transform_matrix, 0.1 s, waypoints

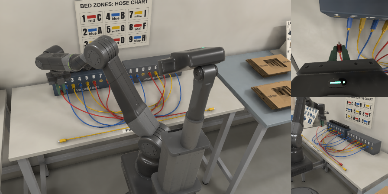R 539 348 100, 0 0 -100, 15 -99 0, 15. Base. Camera -611 331 1006, 71 -28 -65, -33 -94 6
matrix: 0.988 0.153 -0.001 0.539 0.153 -0.988 -0.002 0.348 -0.001 0.002 -1.000 0.100; gripper: 0.015
base: 0.000 0.000 0.000

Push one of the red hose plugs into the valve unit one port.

matrix: 0.998 0.056 0.001 0.579 0.056 -0.998 -0.006 0.362 0.001 0.006 -1.000 0.079; gripper: 0.000
